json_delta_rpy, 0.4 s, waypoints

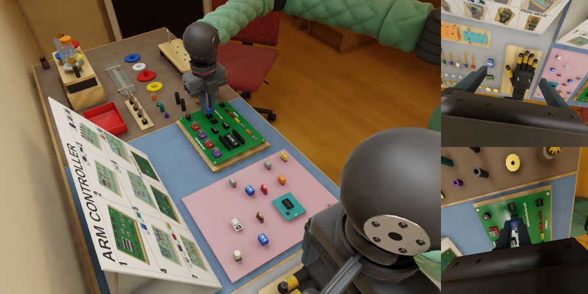R 699 -472 53, 0 0 -100, -100 -5 0, 14. L 806 147 233, 0 0 -100, 0 -100 0, 110. Camera 975 213 628, -29 -65 -71, -89 46 -6

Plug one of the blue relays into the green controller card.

{"right": {"position": {"x": -1.8, "y": -0.6, "z": -16.8}, "rotation": {"roll": 0.3, "pitch": 0.1, "yaw": 0.0}, "grip": 0.07}, "left": {"position": {"x": -0.1, "y": -0.4, "z": 0.1}}}
